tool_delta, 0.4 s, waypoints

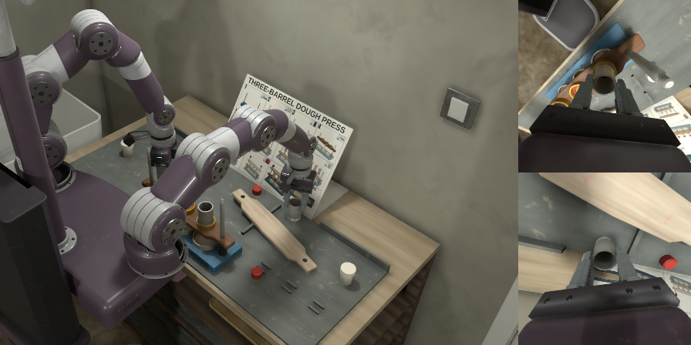R 152 1161 1220, 0 100 0, -95 0 31, 40. L -219 1055 1202, 0 100 0, 8 0 100, 40. Base. Camera 1226, 3 65 76, 100 -4 0

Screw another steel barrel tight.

R500500500500500500496 L500500501500500525494
